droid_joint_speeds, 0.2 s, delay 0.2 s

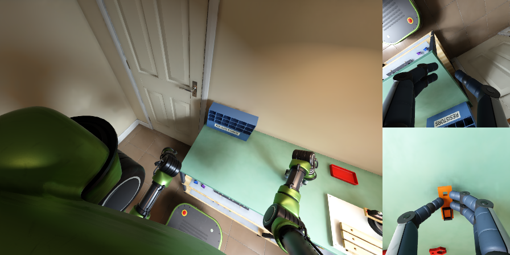R joints 12 23 73 -40 -92 -95, 584 -405 838, 1 0 -100, 17 99 0, 10, tips 0 -13 142, 12 14 145, -12 14 145. L joints -4 -35 140 -40 -71 -115, 334 279 921, 25 6 -97, 55 81 19, 32, tips 0 26 145, 12 -24 146, -12 -24 146. Torso joints 656. Base. Camera 100 33 1655, 54 28 -79, 46 -89 0

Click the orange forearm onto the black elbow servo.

[-0.14, -0.15, 0.42, 0.09, 0.12, -0.57, 1.00, 0.000, 0.000, 0.000, 0.000, 0.000, 0.000, 0.000, 0.000, 0.000, 0.00, 0.01, -0.01, 0.00, 0.00, 0.00, 0.75, 0.000, 0.000, 0.000, 0.000, 0.000, 0.000, 0.000, 0.000, 0.000, 0.000, 0.000, 0.000, 0.00]
